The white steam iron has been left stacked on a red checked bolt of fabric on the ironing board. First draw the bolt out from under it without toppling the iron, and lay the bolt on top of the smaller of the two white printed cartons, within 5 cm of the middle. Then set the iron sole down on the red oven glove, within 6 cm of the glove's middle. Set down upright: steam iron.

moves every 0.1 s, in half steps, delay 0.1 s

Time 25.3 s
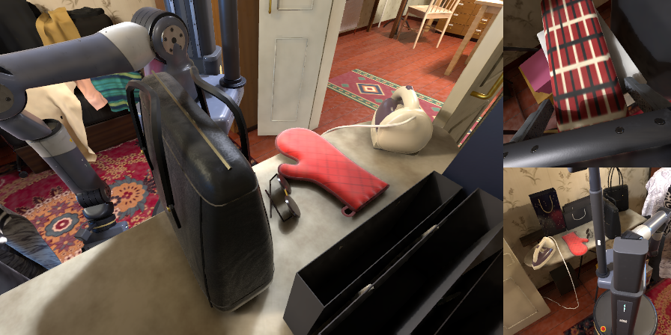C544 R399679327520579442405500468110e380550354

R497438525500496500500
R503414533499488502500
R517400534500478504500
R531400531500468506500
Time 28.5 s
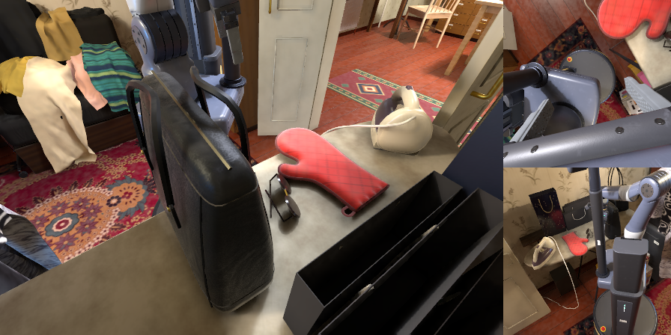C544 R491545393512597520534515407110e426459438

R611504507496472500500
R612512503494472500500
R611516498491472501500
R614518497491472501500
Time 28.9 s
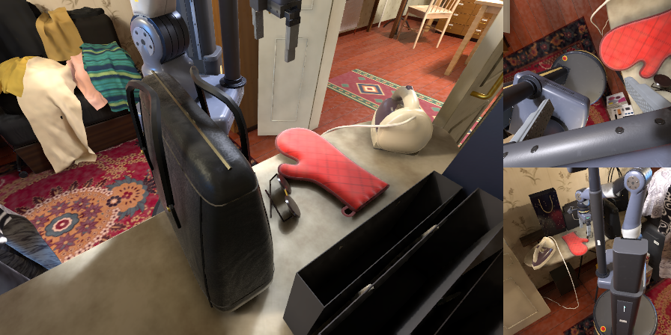C544 R515547394505598517553511416110e441456422

R610518498492472499500
R610518498490472498500
R611518498489472500500
R610518498491472501500
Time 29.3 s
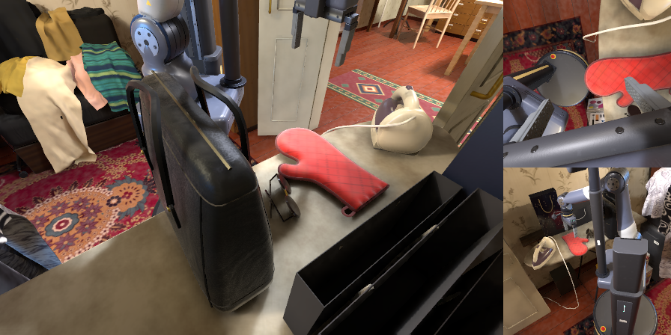C544 R539550393501600509569506428110e462459414

R610518498491472501500
R610518498489470500500
R610518498489470500500
R610518498491472501500
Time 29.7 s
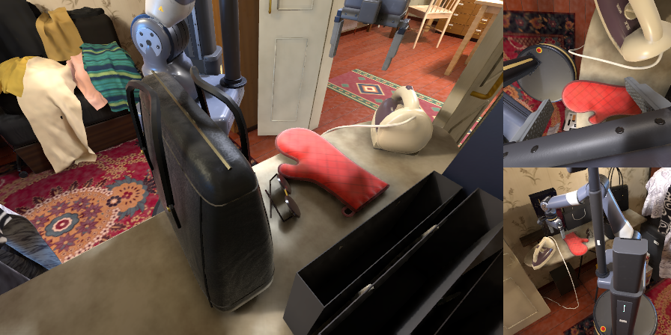C544 R563554392498600501583502445110e484467411

R608518497490474503500
R608520497489474502500
R599526498492480499500
R586532498496486499500
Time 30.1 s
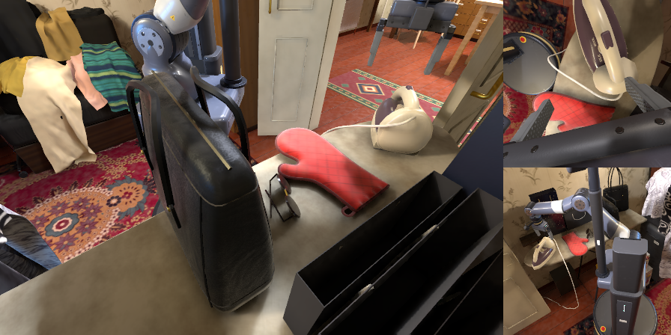C544 R587558392496600493592501462110e504482410

R562528499
R540522500
R517510500
R503504499
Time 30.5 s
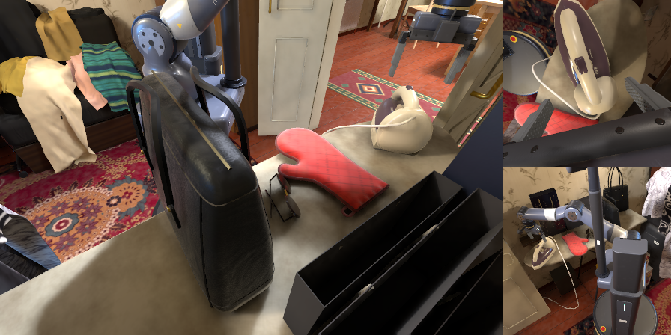C544 R599564391497600492594500466110e517498409

hold
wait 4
R496498499
hold
hold
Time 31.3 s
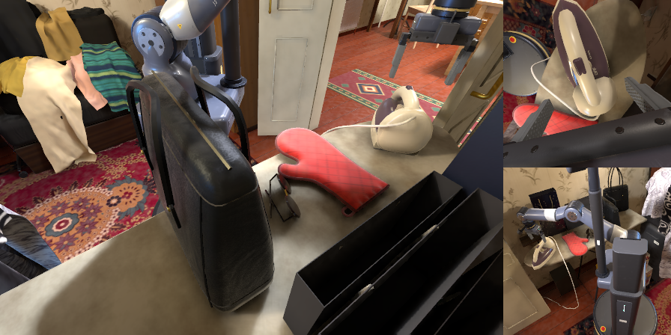C544 R599564391497600492594500466110e518498409

hold
R496510499500498500460
R496524499500496500460
R496542499500496500460
R494556498500496500460
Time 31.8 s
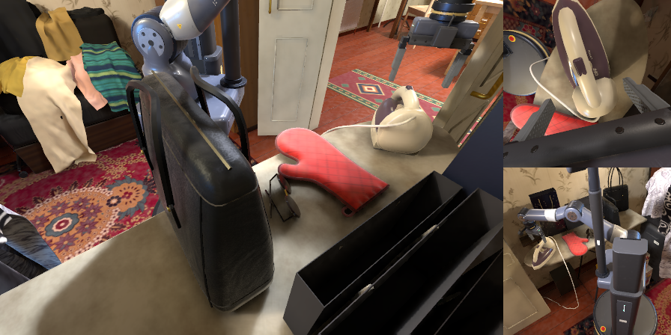C544 R599567391497600492594500467101e518499409

R495556496498496499463
R496548494
R497538497
R496528499
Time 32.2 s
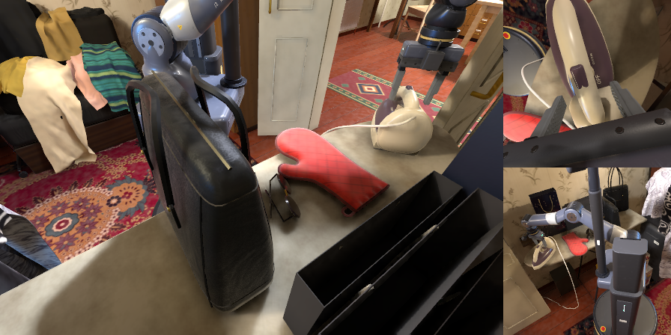C544 R599578390498600491595500470065e519500409

R498514499
R498502499
hold
hold
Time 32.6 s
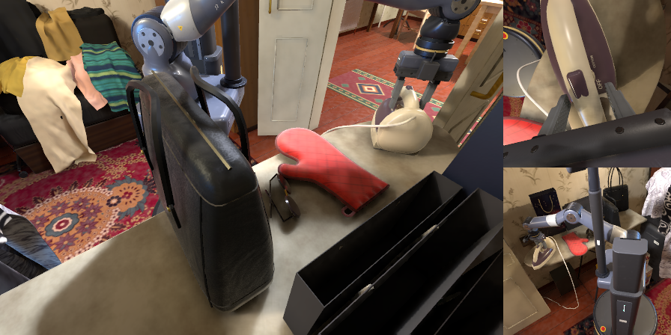C544 R599583390497600491595500469055e520502409

R497498501500500500460
R497498501500500500460
R498498499500500500460
R498498499500500500460
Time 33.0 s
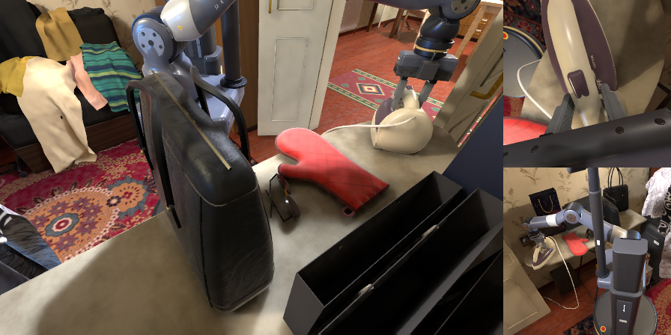C544 R599582390497600491595500469037e519502409

R496500499502500501467
R496500500
R496500500500500500500
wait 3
R496494500
R496482500
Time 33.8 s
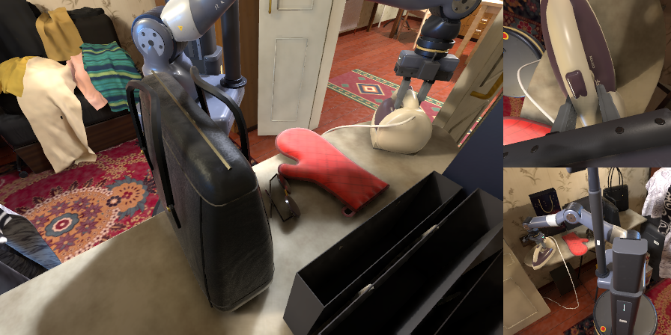C544 R599582390497600492595500469031e520502408

R496460499
R500434500
R500424500
R499440502
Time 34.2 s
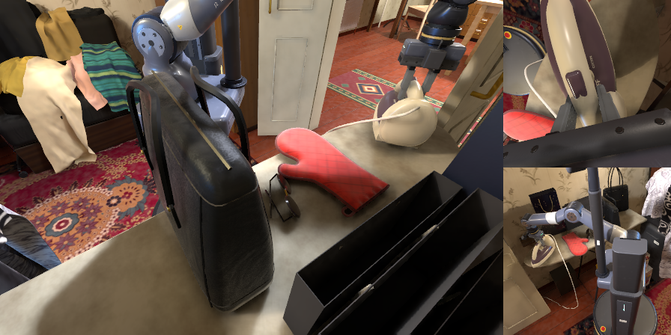C544 R598574390497600492595500469031e518500409

R500464500
R498484499
hold
hold
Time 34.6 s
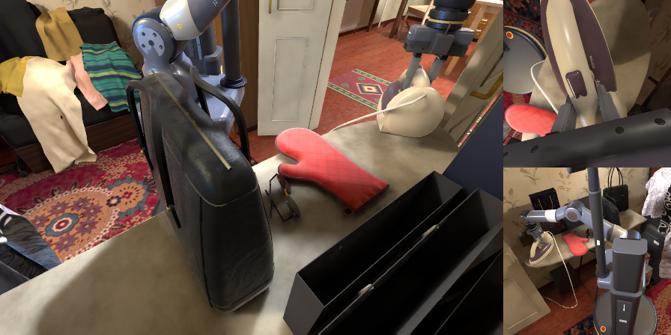C544 R599569390497600492595500469031e517498409

hold
hold
hold
hold
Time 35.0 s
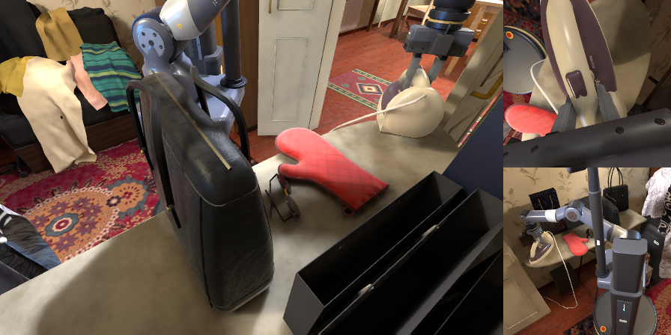C544 R599569390497600492595500469031e517498409

hold
hold
hold
hold
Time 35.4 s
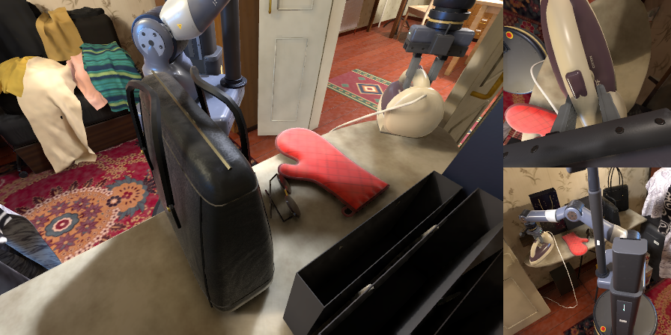C544 R599569390497600492595500469031e517498409

hold
R492490504500506500500
R484490509500514500500
R474490518501528498500
R464490523501540498500
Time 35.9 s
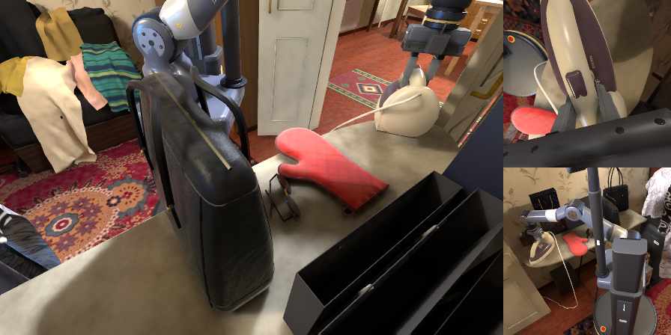C544 R597569391497600491592500462031e517497409

R456488526502548501500
R453490530502550501500
R450490533500552500500
R448490532500554500500
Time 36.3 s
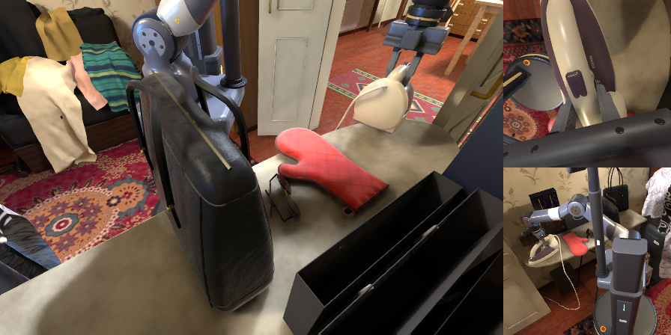C544 R588569397494600494572500430031e511489412

R446490531502554501500
R443490532502554501500
R436490528500552500500
R427490520500550500500
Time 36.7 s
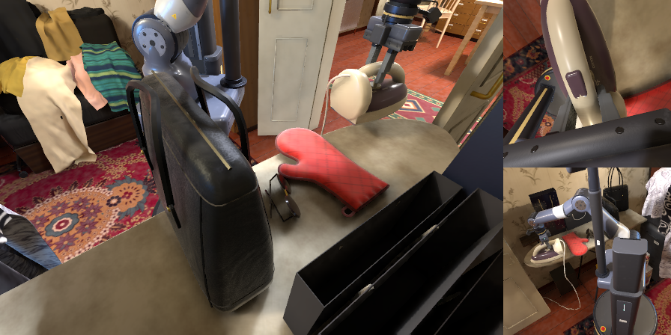C544 R576569404492600497536500407031e503480415

R417490499500540500500
R412490478502530501500
R413490459502520501500
R419492447499516502500
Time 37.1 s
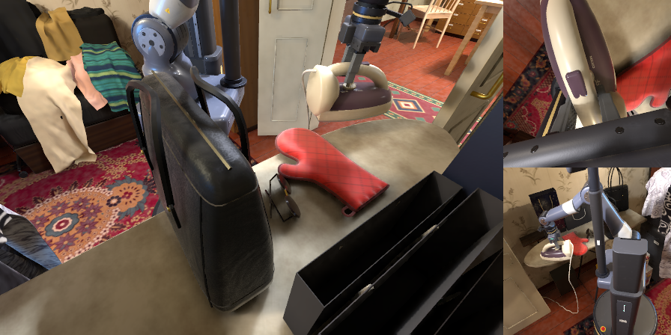C544 R558569403492600500508500400031e491471415

R432492436499518502500
R445492431500520500500
R457494425500520500500
R465494421500522500500
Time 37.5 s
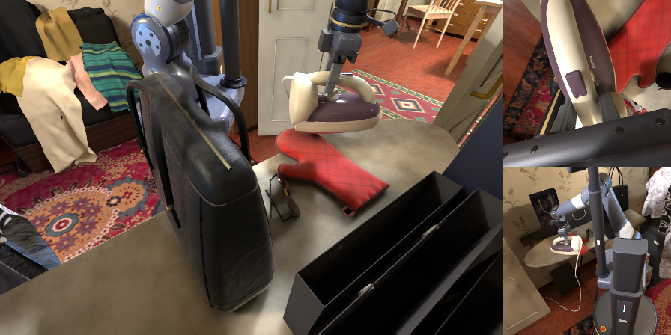C544 R544569388492600501494500400031e481466410

R470494419500524500500
R472494419500524500500
R473498424500522500500
R475502435500518500500
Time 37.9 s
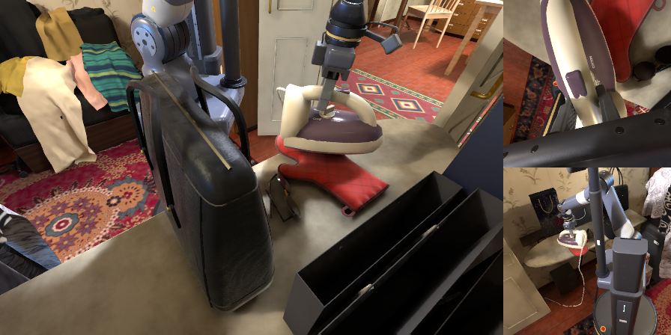C544 R538570370491600502476500403031e479466403

R486512463500510500500
R494522487
R499520502
R499512504
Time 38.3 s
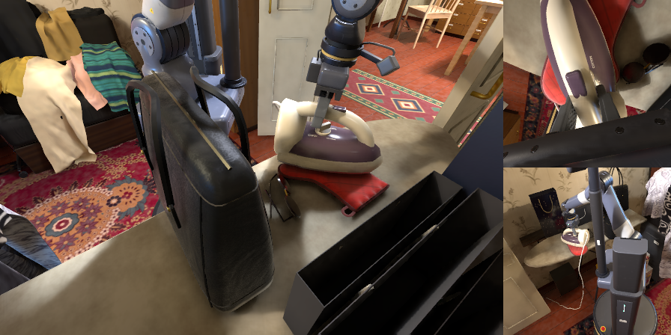C544 R535575363491600503470500405031e480468398

R499502502
hold
hold
hold
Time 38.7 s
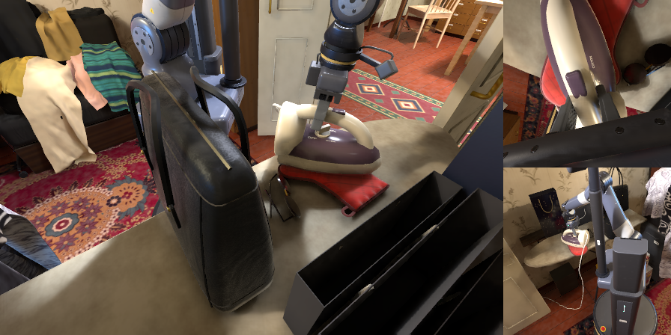C544 R535576363491600503470500405031e481469398

hold
R497500501
hold
hold
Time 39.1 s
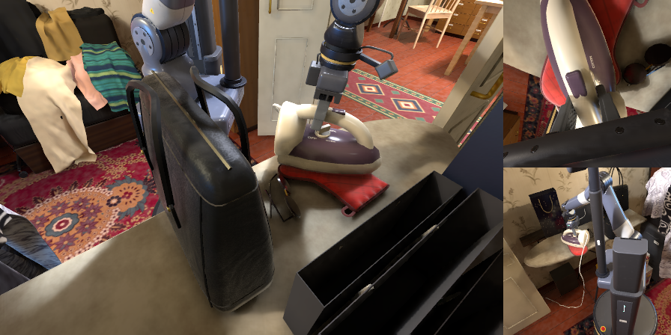C544 R535576363491600503470500405031e481469398

hold
hold
hold
hold
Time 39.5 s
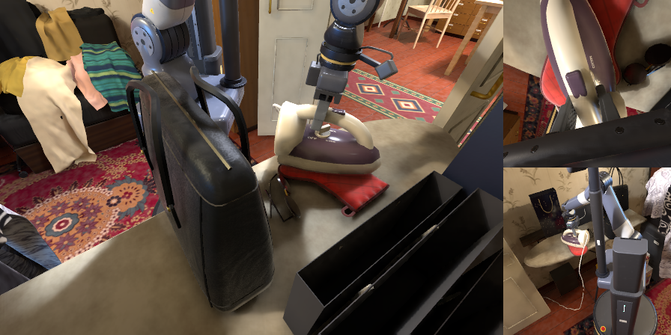C544 R535576363491600503470500405031e481469398

hold
hold
hold
hold
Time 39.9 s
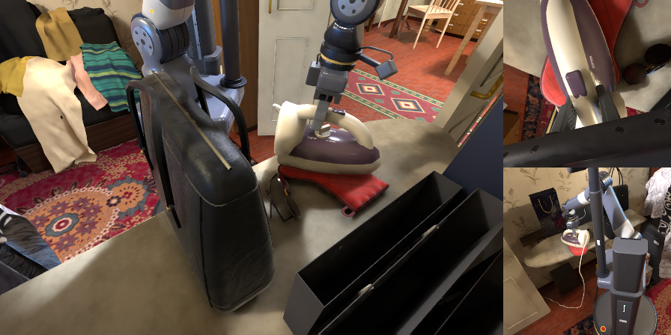C544 R535576363491600503470500405031e481469398

R497498501500500500540
R497504501500502500540
R497502501500500500540
R499496502500500500533
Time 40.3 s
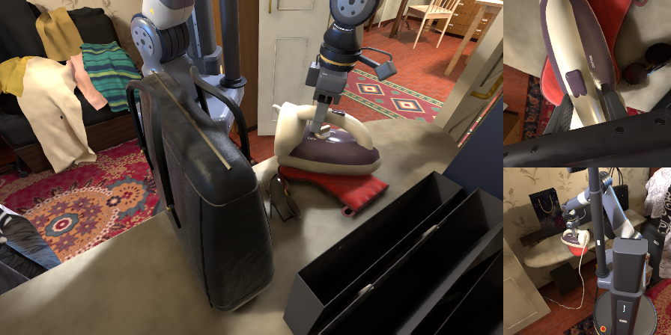C544 R535576363491600503469500405048e481469397

R500490500
R500480500
R500464500
R503438499
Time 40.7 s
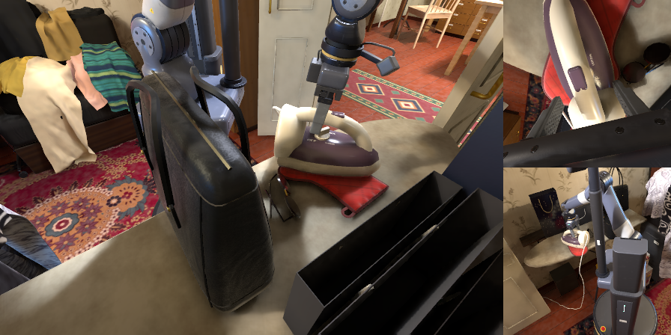C544 R535573363491600503469500405077e481468398

R503414497
R503406499
R503408499
R503430499500500500500
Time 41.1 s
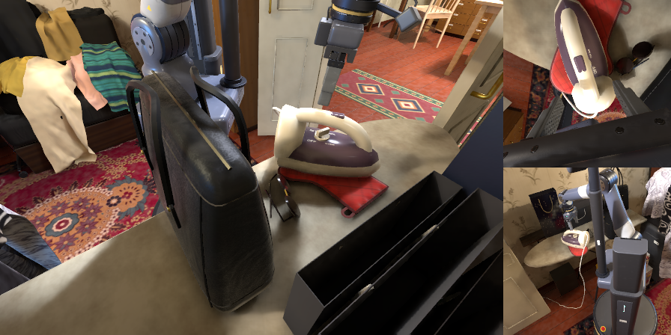C544 R536555363492600503469500405077e475465401

R502456501
R500478500
hold
hold
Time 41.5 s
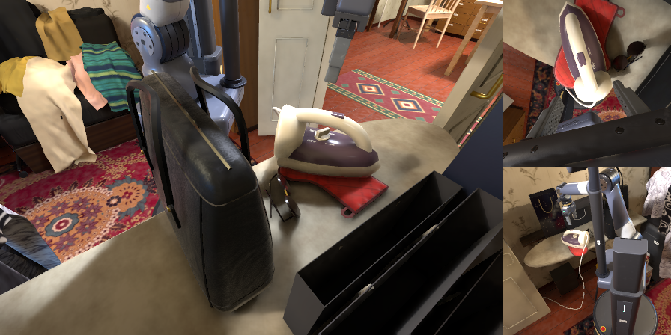C544 R537546363492600503469500405077e473464403

hold
hold
hold
hold
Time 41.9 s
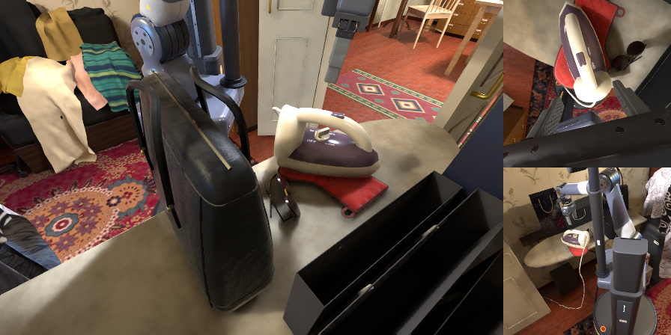C544 R537547363492600503469500405077e473464403

hold
hold
hold
hold
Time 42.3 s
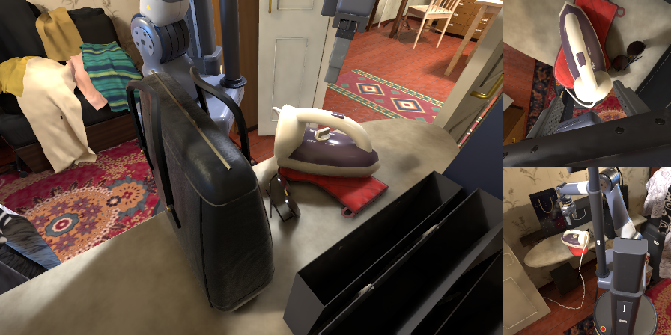C544 R537547363492600503469500405077e473464403

hold
hold
hold
hold
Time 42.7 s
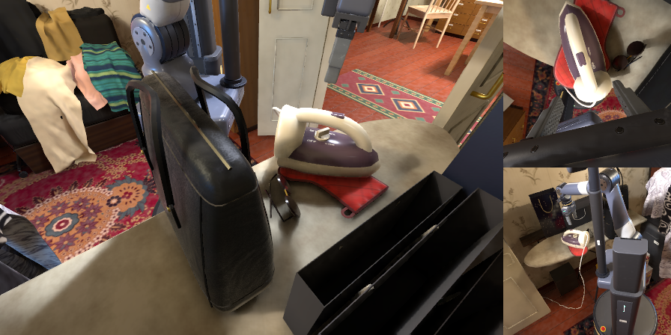C544 R537547363492600503469500405077e473464403

done
